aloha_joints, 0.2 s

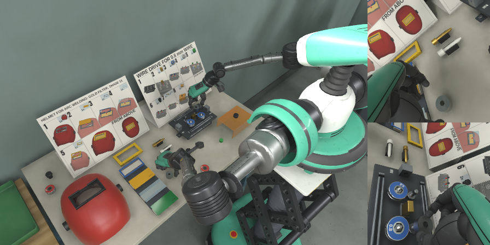R joints 79 13 -96 71 88 -41 -11, 522 100 105, 0 1 -100, 41 91 1, 15, tips 15 25 124, 15 65 126, 7 45 63, -10 43 56, -22 42 51. L joints 53 104 -94 128 22 -31 73, 323 401 63, 0 1 -100, -99 -11 0, 41, tips 15 -8 124, 15 -85 125, 6 -44 74, -10 -40 66, -21 -39 60. Torso joints 366. Base. Camera -219 730 1032, 55 -41 -73, -60 -80 0
[0.933, 1.813, -1.638, 2.238, 0.392, -0.536, 1.280, 0.43, 0.015, -0.008, 0.124, 0.015, -0.085, 0.125, 0.006, -0.044, 0.074, -0.010, -0.040, 0.066, -0.021, -0.039, 0.060, 1.375, 0.235, -1.673, 1.232, 1.529, -0.710, -0.186, 0.16, 0.015, 0.025, 0.124, 0.015, 0.065, 0.126, 0.007, 0.045, 0.063, -0.010, 0.043, 0.056, -0.022, 0.042, 0.051, 0.366, 0.000, 0.000, 0.000]

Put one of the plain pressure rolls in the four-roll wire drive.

[0.933, 1.812, -1.638, 2.237, 0.391, -0.536, 1.281, 0.43, 0.015, -0.008, 0.124, 0.015, -0.085, 0.125, 0.006, -0.043, 0.074, -0.010, -0.041, 0.066, -0.021, -0.039, 0.060, 1.367, 0.229, -1.675, 1.224, 1.524, -0.704, -0.188, 0.00, 0.016, 0.039, 0.121, 0.017, 0.051, 0.122, 0.007, 0.045, 0.063, -0.010, 0.044, 0.056, -0.021, 0.041, 0.052, 0.366, 0.000, 0.000, 0.000]
